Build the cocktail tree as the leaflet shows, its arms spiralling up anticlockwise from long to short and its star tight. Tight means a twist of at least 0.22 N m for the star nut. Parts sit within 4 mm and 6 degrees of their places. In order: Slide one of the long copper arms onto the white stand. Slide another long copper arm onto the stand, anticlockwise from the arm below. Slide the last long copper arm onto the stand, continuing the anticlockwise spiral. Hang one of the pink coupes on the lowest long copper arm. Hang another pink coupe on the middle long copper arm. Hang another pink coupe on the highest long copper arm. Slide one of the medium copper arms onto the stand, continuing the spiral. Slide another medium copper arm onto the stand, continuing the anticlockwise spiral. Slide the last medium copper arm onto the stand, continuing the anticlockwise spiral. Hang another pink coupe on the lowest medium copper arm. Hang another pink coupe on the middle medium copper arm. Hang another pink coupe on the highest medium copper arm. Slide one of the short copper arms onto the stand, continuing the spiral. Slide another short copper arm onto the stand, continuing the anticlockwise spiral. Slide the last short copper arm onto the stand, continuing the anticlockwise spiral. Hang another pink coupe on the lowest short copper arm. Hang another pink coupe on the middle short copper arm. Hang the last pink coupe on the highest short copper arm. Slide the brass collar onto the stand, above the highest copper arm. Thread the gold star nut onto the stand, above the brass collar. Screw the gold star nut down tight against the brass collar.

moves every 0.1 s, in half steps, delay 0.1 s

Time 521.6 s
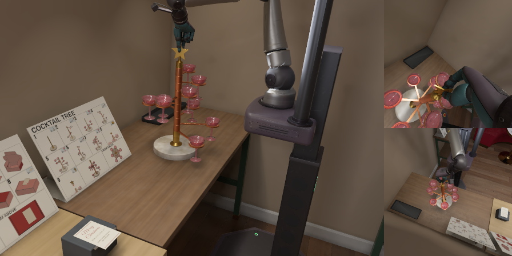C524 R493572615500600499533501595000t515539624i523551625m509552625r490543556l478542551e574506598

R504496501500506500500
hold
hold
hold
Rt501516494i498494497m498493496
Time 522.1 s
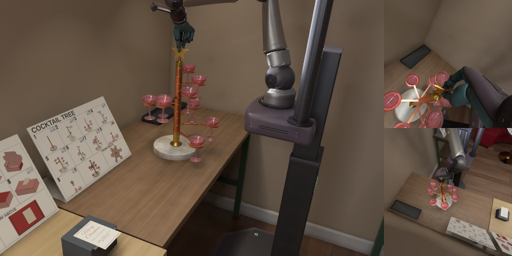C524 R493572615500600499535500594000t515538624i523552625m509553625r490543556l478542551e573506598

Rt501500500i500499500m500499500
Rt500498500i500502500m500502500
Rt500496500i500504500m500504500
Rt499491500i501511501m501513500r500499502l500499501
Rt499477499i500518500m500523500r500498506l501498505
Rt500469499i500530500m499526500r500499504l500499504
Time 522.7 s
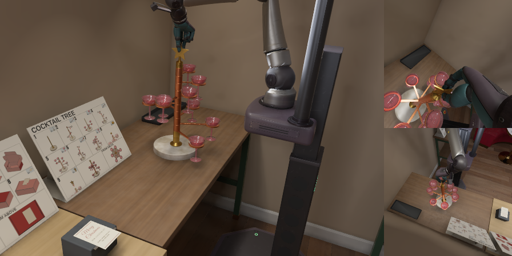C524 R494572616500600499535500594009t515533624i523556625m509558625r490542556l478542551e573506598

Rt500465500i500534501m499533500r500499503l501498504
Rt500474500i500534499m498529501r500499505l501499504
Rt500483498m498522500l501499504
Rr500500504
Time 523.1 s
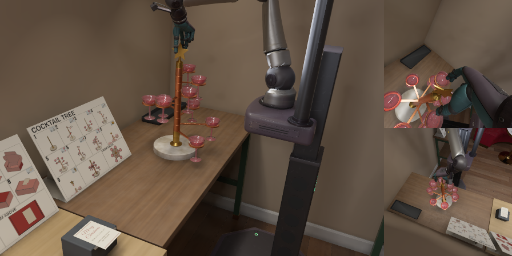C524 R494572616500600499535501594086t515495625i524596627m508596626r490540562l479539556e573506598

Ri500503499
Rr500500501l500500501
hold
hold
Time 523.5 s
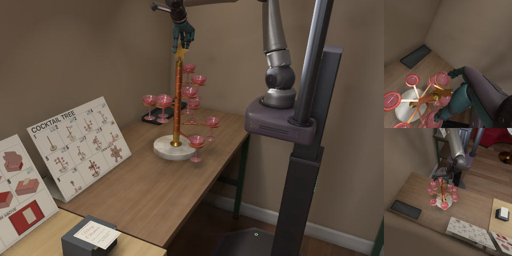C524 R493572616500600499535501594096t515488623i524606624m507606626r490540566l479539559e573506598

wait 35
R504500501500498500500
R502500500500496500500
R502500500500490500500
R502498499500486500500
R502498499500478502500
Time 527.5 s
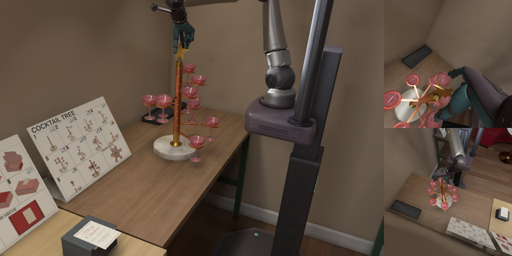C524 R493572616500600499532501595096t515488623i524606624m507606626r490540566l479539559e574506598

R504498499500470502500e529490493
R502500500500464502500
R502500500500458500500
R502500500500454500500
